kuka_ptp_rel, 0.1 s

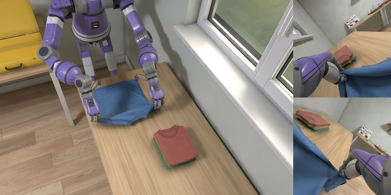R joints 82 32 -63 71 38 -56 40, 672 -187 877, 5 0 -100, 100 1 5, 0, tips 13 49 122, 22 47 124, 3 54 128, -13 47 121. L joints 75 12 -34 56 14 -53 26, 735 147 901, 21 0 -98, -98 -1 -21, 0, tips 17 -39 125, 21 -52 126, 7 -50 125, -12 -47 122. Torso joints 455. Base. Camera 1476 -272 2013, -57 27 -77, 39 92 3

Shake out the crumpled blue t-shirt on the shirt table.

R: PTP_REL {A1 0.23, A2 -0.97, A3 -0.04, A4 -1.94, A5 0.15, A6 0.79, A7 -0.72}
L: PTP_REL {A1 0.23, A2 -0.56, A3 0.03, A4 -2.08, A5 -0.40, A6 2.34, A7 0.06}
